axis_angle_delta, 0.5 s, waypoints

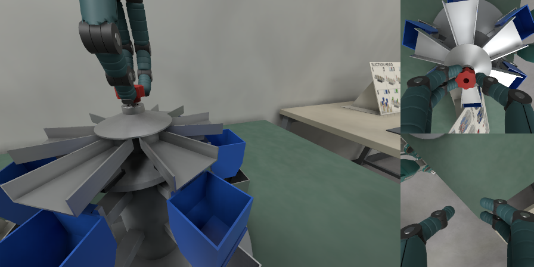R 297 -406 388, 0 0 -100, 79 -61 0, 38, tips 0 -28 146, 12 27 147, -12 27 147. L 386 -5 292, 4 1 -100, -99 15 -4, 19, tips 0 19 145, 12 -15 146, -12 -19 147. Base. Head -18 26. Camera 195 -28 314, 86 -28 -44, -31 -95 0

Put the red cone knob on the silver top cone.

right position: 0.0 0.0 0.0; gripper: 3.8; thumb: 0.0 0.1 0.0; index: 0.0 0.0 0.0; middle: 0.0 0.0 0.0
left position: -0.2 0.2 -0.2; rotation: 0.01 0.00 -1.00 57.9; gripper: 0.4; thumb: 0.0 -3.1 -1.6; index: 0.0 2.3 -1.0; middle: 0.0 3.2 -1.6
base: 0.0 0.0 0.0
